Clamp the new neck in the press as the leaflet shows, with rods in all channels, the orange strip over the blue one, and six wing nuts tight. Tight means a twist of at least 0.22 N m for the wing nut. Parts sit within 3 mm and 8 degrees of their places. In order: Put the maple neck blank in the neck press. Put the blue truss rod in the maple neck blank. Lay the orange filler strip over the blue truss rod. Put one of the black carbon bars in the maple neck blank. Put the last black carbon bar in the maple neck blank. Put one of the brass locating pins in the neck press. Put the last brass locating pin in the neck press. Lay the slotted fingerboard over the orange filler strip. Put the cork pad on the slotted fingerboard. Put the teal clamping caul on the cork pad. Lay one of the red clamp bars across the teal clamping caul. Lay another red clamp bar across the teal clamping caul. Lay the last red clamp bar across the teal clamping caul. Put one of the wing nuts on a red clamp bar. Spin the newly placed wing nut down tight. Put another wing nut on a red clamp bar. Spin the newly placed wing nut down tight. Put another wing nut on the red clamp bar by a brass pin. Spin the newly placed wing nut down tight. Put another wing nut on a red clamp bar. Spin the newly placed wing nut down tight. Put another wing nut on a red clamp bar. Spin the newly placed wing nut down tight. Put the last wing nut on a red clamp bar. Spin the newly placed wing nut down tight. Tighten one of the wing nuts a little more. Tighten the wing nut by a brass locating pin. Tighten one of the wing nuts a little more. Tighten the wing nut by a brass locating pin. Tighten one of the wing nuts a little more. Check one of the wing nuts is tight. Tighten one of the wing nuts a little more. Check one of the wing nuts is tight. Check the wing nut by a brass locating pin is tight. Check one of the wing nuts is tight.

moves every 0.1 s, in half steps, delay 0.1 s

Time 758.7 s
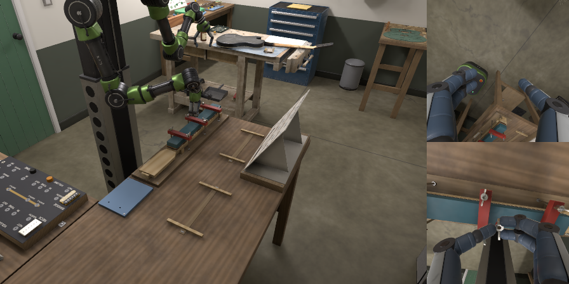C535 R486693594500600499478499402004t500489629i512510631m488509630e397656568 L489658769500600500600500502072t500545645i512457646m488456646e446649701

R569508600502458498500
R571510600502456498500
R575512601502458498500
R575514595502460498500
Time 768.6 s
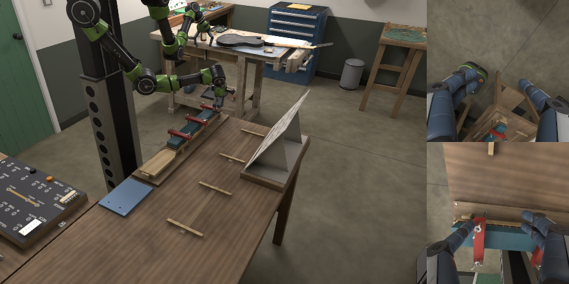C535 R515699619500600499472499404080t500451645i512548647m488548646e427644579 L489658769500600500600500502072t500545645i512457646m488456646e446649701

R497498485
R495498487
R493498486
R491498486
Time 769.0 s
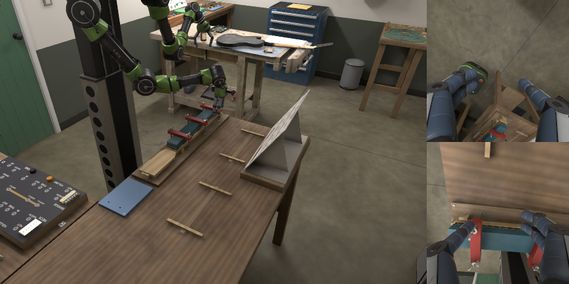C535 R516699617500600499472499404081t500450645i512548647m488548646e427644579 L489658769500600500600500502072t500545645i512457646m488456646e446649701

R487498487t500503501
R485498486t500504501
R482500488t500505501
R482500490
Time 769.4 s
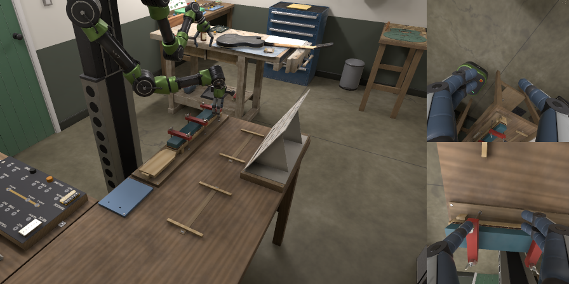C535 R514698615500600499472499404083t500447645i512548647m488548646e425645578 L489658769500600500600500502072t500545645i512457646m488456646e446649701

R481500494t500506501
R480500497t500505500
R479500501
R479498503
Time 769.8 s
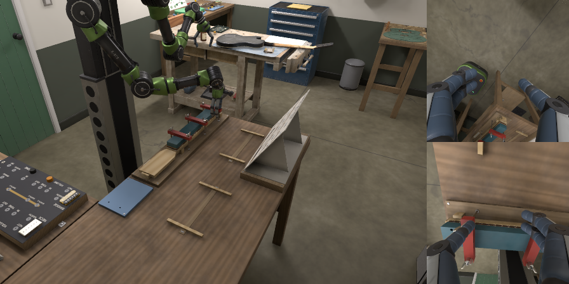C535 R512699614500600499471500404079t500452646i512548647m488548646e423646577 L489658769500600500600500502072t500545645i512457646m488456646e446649700

R480498508
R483500511
R487500513t500499500
R489502514t500498500
